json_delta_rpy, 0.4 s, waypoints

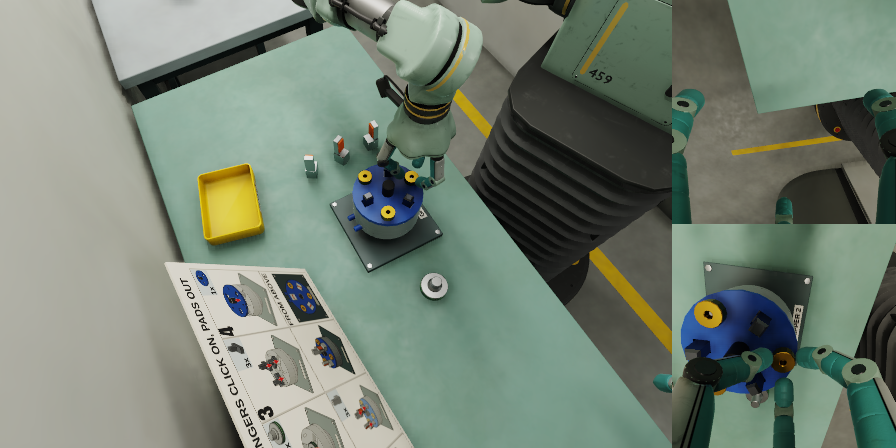R 407 -174 138, 0 0 -100, -73 68 0, 24, tips 0 -20 146, 18 10 147, -18 10 146. L 487 304 217, 0 0 -100, 0 -100 0, 142, tips 0 82 147, 71 -41 147, -71 -41 147. Base. Camera 731 3 689, -28 -34 -90, -68 73 -6

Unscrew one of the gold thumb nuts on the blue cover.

{"right": {"position": {"x": -0.1, "y": -0.3, "z": -0.1}, "rotation": {"roll": -0.1, "pitch": -0.1, "yaw": -61.5}, "grip": 0.11, "thumb": {"thumb_x": 0.0, "thumb_y": 4.0, "thumb_z": 0.0}, "index": {"index_x": -5.0, "index_y": -3.0, "index_z": -1.0}, "middle": {"middle_x": 4.0, "middle_y": -2.0, "middle_z": 0.0}}, "left": {"position": {"x": 0.1, "y": -0.1, "z": -0.1}}, "base": {"forward": 0.1, "left": 0.1, "turn_left": 0.0}}
